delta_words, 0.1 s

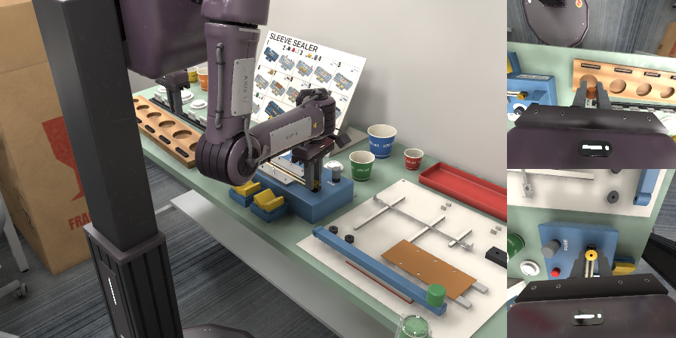R 107 698 1070, 0 100 0, -65 0 -76, 21. L -256 614 1351, 0 100 -1, -64 0 77, 17. Base. Camera 779, -3 52 85, 100 6 0

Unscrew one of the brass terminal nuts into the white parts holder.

R left 1 up 2 near 2 ccw 18 close 21 L left 1 tipaway 0 close 17 B500500500
